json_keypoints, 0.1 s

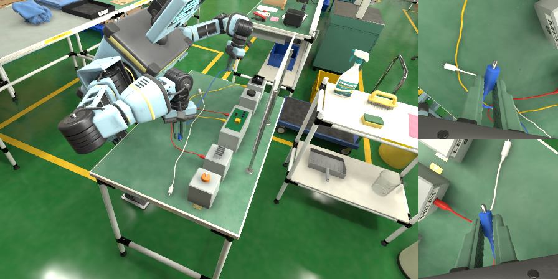R 392 -300 187, 7 -8 -99, -71 -71 0, 13. L 387 274 188, -14 -14 -98, 71 -71 0, 13. Base. Camera 688 -912 816, -21 70 -69, 92 37 10
{"right": {"points": [382.9, -290.6, 305.9, 403.4, -288.8, 186.5, 380.3, -311.9, 186.7]}, "left": {"points": [403.5, 290.5, 305.6, 398.0, 262.4, 187.9, 375.0, 285.5, 188.0]}, "base": [0.0, 0.0, 0.000]}

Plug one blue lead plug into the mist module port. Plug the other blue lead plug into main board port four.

{"right": {"points": [382.3, -240.5, 288.0, 398.3, -239.0, 168.7, 386.3, -255.5, 168.6]}, "left": {"points": [405.4, 278.9, 283.6, 392.2, 257.1, 165.9, 380.3, 273.2, 166.0]}}
